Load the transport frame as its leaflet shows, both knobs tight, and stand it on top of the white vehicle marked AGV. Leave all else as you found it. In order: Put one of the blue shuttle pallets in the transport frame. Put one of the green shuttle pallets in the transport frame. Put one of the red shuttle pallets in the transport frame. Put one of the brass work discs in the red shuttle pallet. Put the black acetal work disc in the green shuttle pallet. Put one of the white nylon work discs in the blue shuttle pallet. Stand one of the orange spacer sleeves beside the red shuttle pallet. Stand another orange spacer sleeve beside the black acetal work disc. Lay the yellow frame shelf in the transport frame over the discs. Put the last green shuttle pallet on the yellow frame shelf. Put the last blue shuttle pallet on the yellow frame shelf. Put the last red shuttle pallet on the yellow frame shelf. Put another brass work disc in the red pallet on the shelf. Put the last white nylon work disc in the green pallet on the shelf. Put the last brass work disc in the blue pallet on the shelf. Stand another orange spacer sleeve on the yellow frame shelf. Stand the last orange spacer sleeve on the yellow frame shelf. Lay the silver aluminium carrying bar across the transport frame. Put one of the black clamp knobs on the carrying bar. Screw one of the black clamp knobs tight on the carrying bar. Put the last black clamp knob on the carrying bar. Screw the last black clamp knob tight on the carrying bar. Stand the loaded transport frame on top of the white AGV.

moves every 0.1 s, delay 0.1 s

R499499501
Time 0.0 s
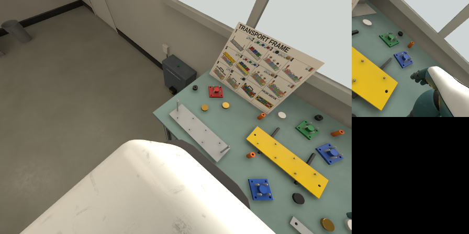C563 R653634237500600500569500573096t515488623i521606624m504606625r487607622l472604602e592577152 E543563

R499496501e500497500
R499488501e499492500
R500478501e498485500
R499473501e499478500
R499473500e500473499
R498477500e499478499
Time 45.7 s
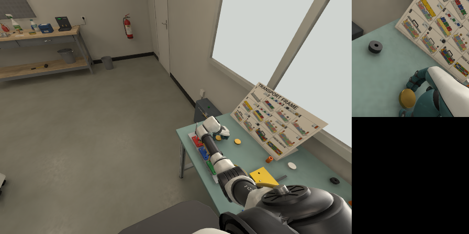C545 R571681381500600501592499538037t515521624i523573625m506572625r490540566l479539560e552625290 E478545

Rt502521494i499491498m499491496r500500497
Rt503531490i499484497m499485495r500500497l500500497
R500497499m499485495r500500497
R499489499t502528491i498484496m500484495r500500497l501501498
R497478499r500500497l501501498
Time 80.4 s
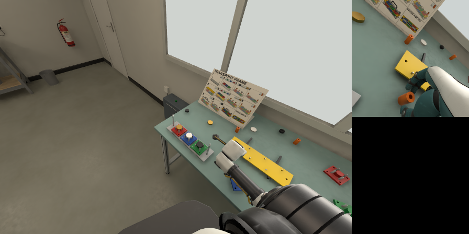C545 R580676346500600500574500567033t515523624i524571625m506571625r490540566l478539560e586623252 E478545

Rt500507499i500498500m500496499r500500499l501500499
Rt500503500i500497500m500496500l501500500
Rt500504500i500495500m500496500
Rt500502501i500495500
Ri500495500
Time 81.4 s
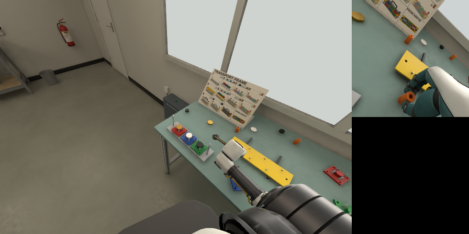C545 R580675346500600500574500567014t515533624i524561625m506561625r490540564l479539558e588622253 E478545

R477476524500494500500t501515495i498490497m500492497r500500497
R465479537500490500500t501517495l500500498
R458481544500489500500t501515495r500500497l500500498
R455482547500488500500t502513496i499492498m499494498l500500498
R454481547500488500500t502512496i499493498r500501497l500501498
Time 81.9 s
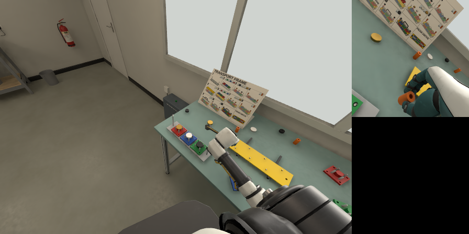C545 R566665361500600500565500576013t515533624i524561625m506560625r490540560l479539554e569630268 E478545

R453481545500488500500t501511497m500495498l500501498
R452481542501488500500t501510497i499494498
R451481539501487500500t501509497m500496498r500501499l500501499
R449481537501487500500t501508498m500497499l500501499
R448480534501487500500t501508498i499495499
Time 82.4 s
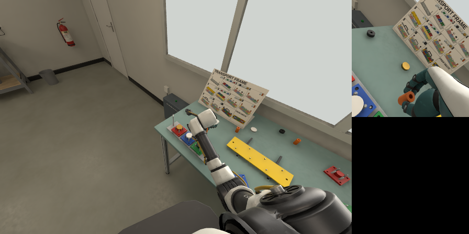C545 R542656383500600500546500589014t515532624i524561626m506560625r490541557l478541552e543628287 E478545

R446479533501487500500r499501499l500501499
R446478530500486500500
R444478528500485500500t501508498r499501499
R445477525501485500500t501507498i499496498r500501500
R446477523501485501500t501506498m500498499l501500501
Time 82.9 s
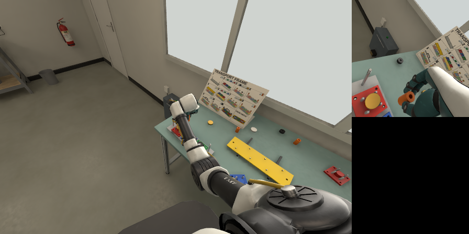C545 R514646399501600499523501597014t515532624i524561626m506561625r490542556l478542551e522617301 E478545

R453479519501487501500t501506499r500500501
R463483514501490500500t501507498m500497499
R478490508501494500500t501511497i499494498m500495498
Rr500500499
hold
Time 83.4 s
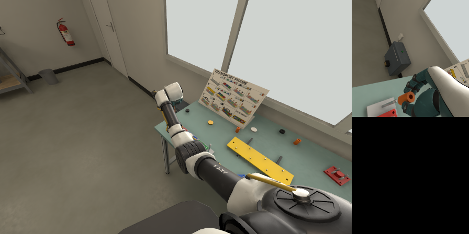C545 R496639407500600500505500600014t515532624i524561625m506560625r490542557l478542552e514607307 E478545

R500498498r500501499l500500499
hold
hold
hold
hold
R500497497
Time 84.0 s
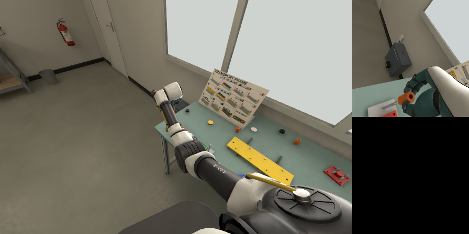C545 R496639407500600500505500600014t515532624i524561625m507560625r490543556l478542551e514607307 E478545

hold
hold
hold
R499507499
R500515500500500499500
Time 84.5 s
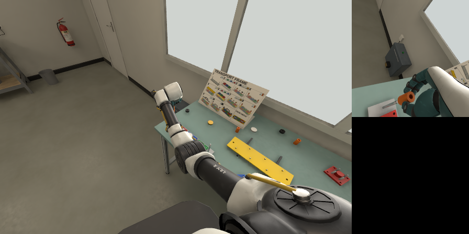C545 R496639407500600500505500600014t515532624i524561625m507560625r490543556l478542551e514608307 E478545

R500517499
R500513499
R500512499
R500513499
R500518498t502511497
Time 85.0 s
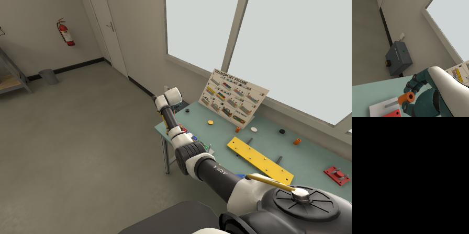C545 R496648407501600500505500600014t515532624i524561625m507560625r490543556l478542551e514609306 E478545

R499523498
R499525498
R499525499
R499526498
R499525498
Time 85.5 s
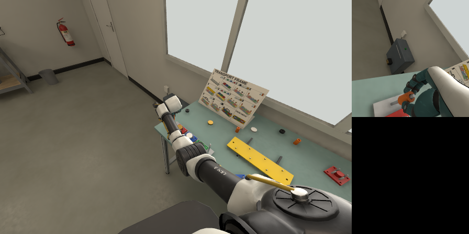C545 R496661407501600500505500600013t516532624i524561625m507560625r490543556l478542551e515610305 E478545

R499525498
R499524499
R499520499
R499514499
R499507499
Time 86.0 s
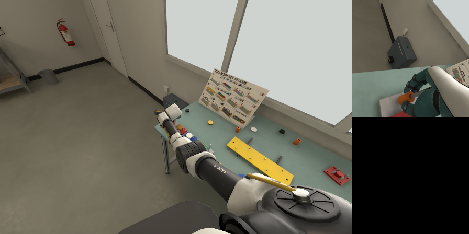C545 R496673407501600500505500600013t516532624i524561625m507560625r490543556l478542551e515607307 E478545

hold
Rt502508498i499495499m499497499
R499498498t502507498i499496499
Rm500498499l500500501
Rr500500501
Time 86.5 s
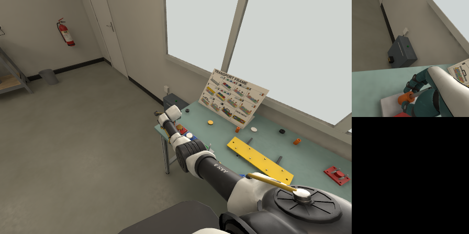C545 R496674408501600500505500600014t516532624i524561625m506560625r490543556l478542551e514607307 E478545

Rt501503499i499498499m500499499r500500501
Rt500501500i501500500m499500500r500500499l500500499
Rt500498500i500502500m500502500r500500499
Rt500496500i500504500m500504500
Rt500491500i500510500m500509500r500499502l501499502
Ri500508500m500509500r500497503
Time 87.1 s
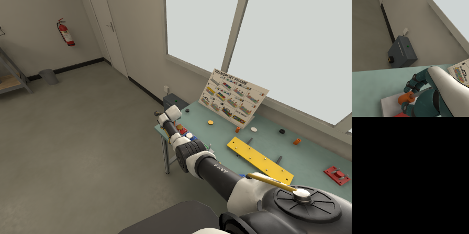C545 R496674407501600500505500600020t516529624i524564625m506564625r490543556l478542550e514607307 E478545

Rt500495500m500506500r500498506l501498506
Ri499501500r500499504l500499503
R500493499r500500503l501498503
R500486499r500500502l501499503
R500474499r500500502l501499503
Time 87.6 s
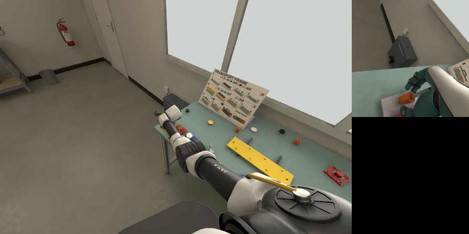C545 R496673407501600500505500600034t515522624i524571625m506571625r490541562l479539556e515608307 E478545

R499461498r500500502
R499449498r500500502l500500502
R499441498r500500502
R511446498
R531461496
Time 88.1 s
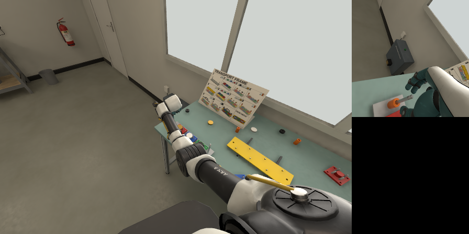C545 R496650407501600501505499600034t515522624i524571625m506571625r490540565l479539559e515610305 E478545

R550480494
R560492493
R562496492
R562498492
R561498492
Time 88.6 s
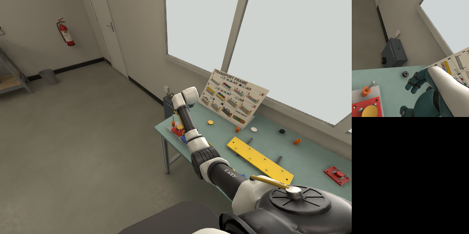C545 R523643405501600501505499600034t515522624i524571625m506571625r490541566l479539560e536617303 E478545

R560498492
R561498492
R562498492
R562498492500500501500
R562498492
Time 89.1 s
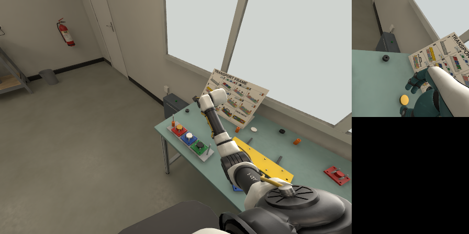C545 R554643401501600500505500600034t515522624i524571625m506571625r490541566l479539560e565616299 E478545

R561497492
R561498492
R562498492
R561499492
R559506493
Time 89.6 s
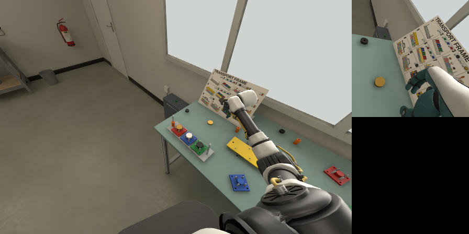C545 R586643398500600500505500600034t515522624i524571625m506571625r490541566l479539560e590604293 E478545

R554518493
R540533495
R522546496
R507548498
R500540499
